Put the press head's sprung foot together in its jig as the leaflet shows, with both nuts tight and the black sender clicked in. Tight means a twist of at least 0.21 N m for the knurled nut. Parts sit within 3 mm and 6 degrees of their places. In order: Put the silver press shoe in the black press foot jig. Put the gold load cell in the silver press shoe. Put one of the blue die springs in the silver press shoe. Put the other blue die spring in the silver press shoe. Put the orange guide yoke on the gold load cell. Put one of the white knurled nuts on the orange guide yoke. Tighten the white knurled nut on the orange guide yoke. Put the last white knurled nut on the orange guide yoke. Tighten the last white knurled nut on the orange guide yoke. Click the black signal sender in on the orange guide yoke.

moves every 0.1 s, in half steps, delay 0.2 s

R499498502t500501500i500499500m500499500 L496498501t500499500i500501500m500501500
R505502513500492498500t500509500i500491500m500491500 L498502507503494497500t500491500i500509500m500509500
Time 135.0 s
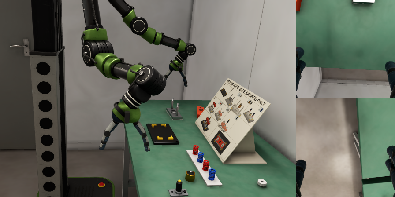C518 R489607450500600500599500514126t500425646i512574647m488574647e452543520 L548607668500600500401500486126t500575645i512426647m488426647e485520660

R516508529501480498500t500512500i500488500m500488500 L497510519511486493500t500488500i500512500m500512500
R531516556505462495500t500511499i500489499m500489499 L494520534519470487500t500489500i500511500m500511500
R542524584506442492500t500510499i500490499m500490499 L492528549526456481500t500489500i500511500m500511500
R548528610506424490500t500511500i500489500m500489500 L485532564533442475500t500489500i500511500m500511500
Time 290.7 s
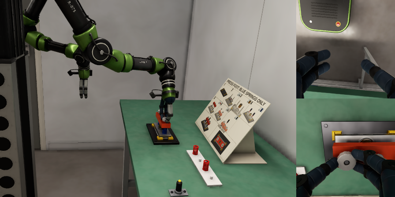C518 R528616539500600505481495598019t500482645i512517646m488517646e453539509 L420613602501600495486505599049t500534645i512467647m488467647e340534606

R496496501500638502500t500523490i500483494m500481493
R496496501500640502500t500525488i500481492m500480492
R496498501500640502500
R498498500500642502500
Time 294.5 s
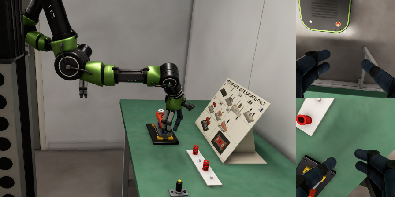C518 R532612495497600496437495423030t500476646i512523646m488523647e437549484 L420612602501600495486505599049t500534645i512467647m488467647e340534605

R513524335498530500500
R512522339496530501500
R511520352496528501500
R507516381498522500500
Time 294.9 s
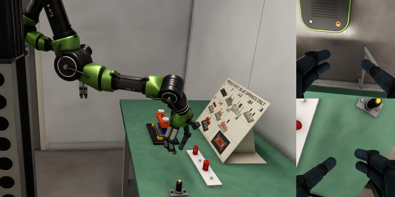C518 R535616465495600497424495436030t500476646i512523646m488523647e441547477 L420612602501600495486505599049t500534645i512467647m488467647e340534605

R505510417498516500500
R502504454
hold
hold
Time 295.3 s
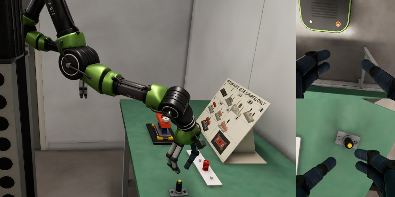C518 R536620443494600497415494448030t500476646i512523646m488523647e447544469 L420612602501600495486505599049t500534645i512467647m488467647e340534605

hold
hold
hold
R499498502
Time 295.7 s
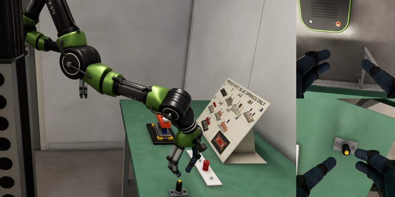C518 R537620440494600497414493449030t500476646i512523646m488523647e448543468 L420612602501600495486505599049t500534645i512467647m488467647e340534606

hold
R499498502
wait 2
R498520500
R496542499500500498500t500505500i500497501m500495500
R496562499t500506500i500496501
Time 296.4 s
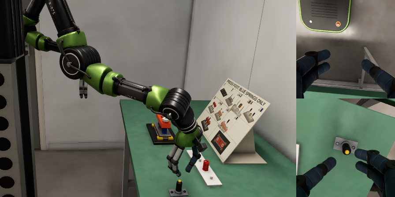C518 R537620441494600497414493449030t500476646i512523646m488523647e448543468 L420612602501600495486505599049t500534645i512467647m488467647e340534606

R496566501t500506500i500495500m500494500
R498554500t500506500i500494500m500494500
R498536500t500506500i500494500m500494500
Rt500506500i500494500m500494500
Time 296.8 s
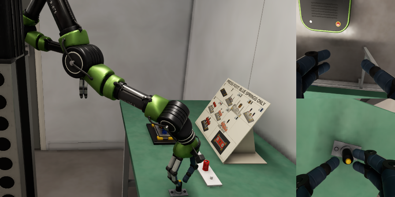C518 R537631441494600497414493449019t500482646i512519647m488518647e451542466 L420612602501600495486505599049t500534645i512467647m488467647e340534606

R498504500t500506500i500494500m500494500
Rt500503499i500496499m500497499
Rt500509495i500492496m500492496
Rt500515492i500488494m500488494
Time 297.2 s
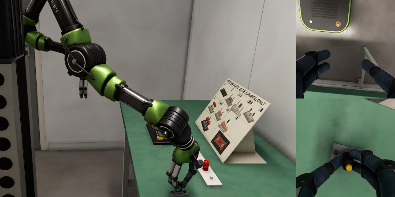C518 R536634441495600496414493449010t500487647i512514648m488514648e453541465 L420612602501600495486505599049t500534645i512467647m488467647e340534606

Rt500516492i500487495m500487495
Ri500488495m500488495
R498484500
R498460500
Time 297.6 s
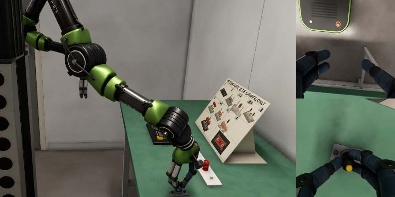C518 R536634441494600496414493449008t500488645i512513647m488513646e453541465 L420612602501600495486505599049t500534645i512467647m488467647e340534606

R497436515500498500500i500487495
R495422542500496500500
R490426582500494500500
R485438621500490500500
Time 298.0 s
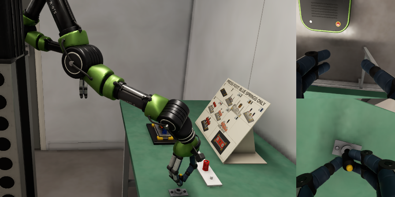C518 R536625443495600496415494448008t500488645i512513647m488513646e448543468 L420612602501600495486505599049t500534645i512467647m488467647e340534606

R484452650500488502500
R483460664500486502500
R483462666500486500500
R483464666502486500500
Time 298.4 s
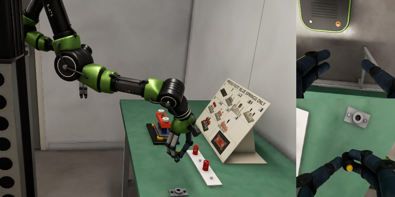C518 R535617463495600496418493443008t500488645i512513647m488513646e441547476 L420612602501600495486505599049t500534645i512467647m488467647e340534606

R483462664502486500500
R485462664502486501500
R483462664500486502500
R485462666502486500500
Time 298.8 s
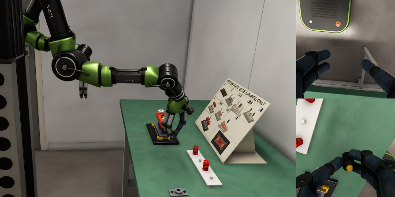C518 R532610493495600495423493437008t500488645i512513647m488513646e435549483 L420612602501600495486505599049t500534645i512467647m488467647e340534606

R485462666502486500500
R483462664502486500500
R484472660502486500500
R485490655502488500500
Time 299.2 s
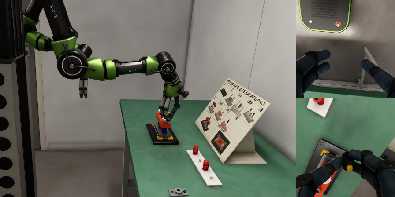C518 R529604522496600494429493430008t500488645i512513647m488513646e436549489 L420613602501600495486505599049t500534645i512467647m488467647e340534606

R486508633502490500500
R490520599500492500500
R493522559502494500500
R496514526
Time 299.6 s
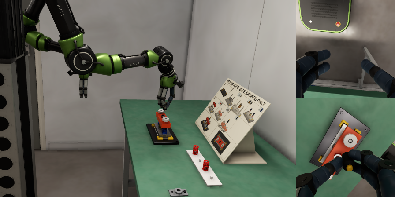C518 R527602548496600494434493425008t500488645i512513647m488513646e440547498 L420613602501600495486505599049t500534645i512467647m488467647e340534606

hold
hold
hold
hold
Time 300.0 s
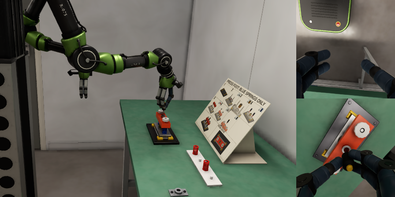C518 R527605554496600495436493424008t500488645i512513647m488513646e442545501 L420613602501600495486505599049t500534645i512467647m488467647e340534606

hold
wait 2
R499498496
hold
hold
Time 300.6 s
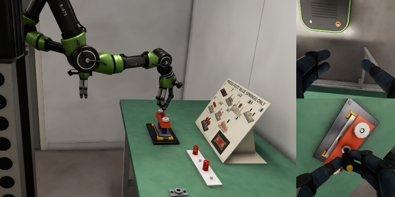C518 R527605554496600495436494424008t500488645i512513647m488513646e442545501 L420613602501600495486505599049t500534645i512467647m488467647e340534606

Rt500514494
hold
R498502499498500500500t500516492i500485493m500485494
R496514499497500503500t500522488i500480490m500481491
R496526501495500503500t500523488m500480491
R496530501497500503500t500517492i500484493m500484493
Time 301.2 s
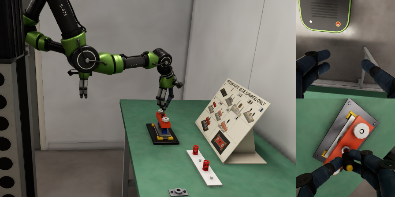C518 R527605553496600495436493424008t500488645i512513647m488513646e442545501 L420613602501600495486505599049t500534645i512467647m488467647e340534606

R498526500499500502500t500515493i500486494m500486494
R498520499
R498514499t500516493
R498512499
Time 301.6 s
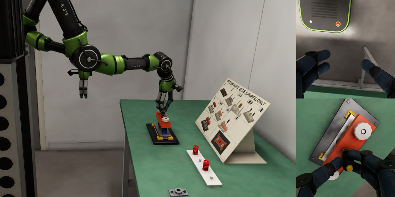C518 R526610554494600492436490424007t500488645i512513646m488512646e444545502 L420613602501600495486505599049t500534645i512467647m488467647e340534606

R498510499
R498510499
R498512499t500517492i500484494m500485494
R498516499t500519490i500483492m500483492
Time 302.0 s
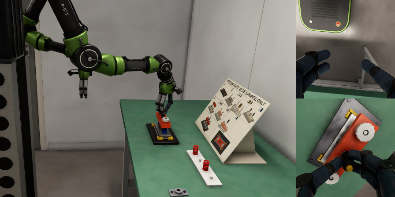C518 R526612554494600492436490424008t500488645i512513646m488512646e444545502 L420613602501600495486505599049t500534645i512467647m488467647e340534606

R498518499t500522489i500481491m500481491
R497518497t500522489i500480491m500480491
hold
Ri500479491
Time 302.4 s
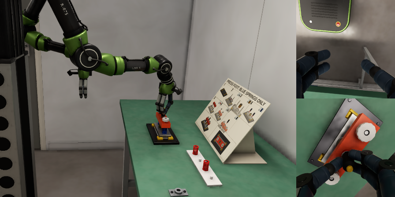C518 R527613554494600492436491424007t500489644i512513646m488513646e444544502 L419612602501600495486505599049t500534645i512467647m488467647e340534606

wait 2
R495510497
R495504497
R496498499
R496494499
